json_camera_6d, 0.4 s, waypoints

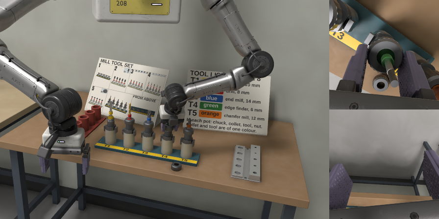R -260 150 904, -6 93 37, -100 -5 -4, 94. L 19 69 1409, -13 69 71, 98 -2 19, 42. Base. Camera 736, 6 -92 -38
{"right": {"position": [-0.260, 0.150, 0.904], "rotation": [0.017, 0.375, -0.927, -0.998, -0.045, -0.036], "gripper": 0.094}, "left": {"position": [0.019, 0.069, 1.409], "rotation": [-0.142, -0.724, 0.675, 0.982, -0.017, 0.188], "gripper": 0.042}, "base": [0.000, 0.000, 0.000]}

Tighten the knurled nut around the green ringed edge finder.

{"right": {"position": [-0.260, 0.150, 0.905], "rotation": [0.017, 0.375, -0.927, -0.998, -0.046, -0.036], "gripper": 0.094}, "left": {"position": [0.017, 0.069, 1.409], "rotation": [0.077, -0.716, 0.694, 0.997, 0.076, -0.033], "gripper": 0.034}, "base": [0.000, 0.000, 0.000]}
